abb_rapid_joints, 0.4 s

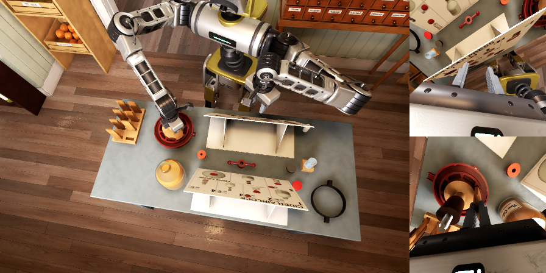R joints 116 12 -129 94 -63 58 89, 443 -52 994, 0 0 -100, 41 91 1, 8. L joints 108 65 -71 131 120 -110 51, 280 235 1182, 0 1 -100, -38 -93 -1, 40. Torso joints 478. Base. Camera 716 323 1922, -30 -24 -92, -50 86 -7
T_ROB_R: MoveAbsJ [115.5,12.4,-129.3,94.1,-63.3,57.7,89.3], vmax, fine, tool0;
T_ROB_R: g_MoveTo 7.8;
T_ROB_L: MoveAbsJ [107.7,64.8,-71.1,131.1,120.0,-110.5,50.7], vmax, fine, tool0;
T_ROB_L: g_MoveTo 39.7;
Set_torso [478.2];
Set_base [0.0,0.0,0.0];

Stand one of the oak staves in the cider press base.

T_ROB_R: MoveAbsJ [114.7,12.1,-129.7,93.9,-63.9,57.0,89.6], vmax, fine, tool0;
T_ROB_R: g_MoveTo 0.0;
Set_base [-0.1,0.0,0.0];
